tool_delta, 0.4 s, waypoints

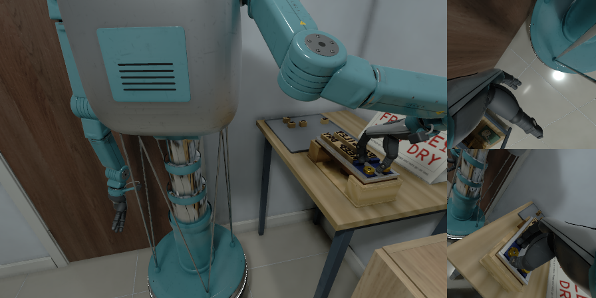R 370 351 488, 1 100 1, -35 -1 94, 32, tips 15 24 124, 21 70 125, 4 71 125. L -435 726 611, -4 57 -82, 25 -79 -56, 96, tips 15 12 123, 21 -106 124, 4 -106 125. Base. Camera 1268, -1 52 85, 100 3 0

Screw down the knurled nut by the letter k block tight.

R499498501501501427501t500500500i501500500m500500500 L500500500500500500500t500500500 B499501500
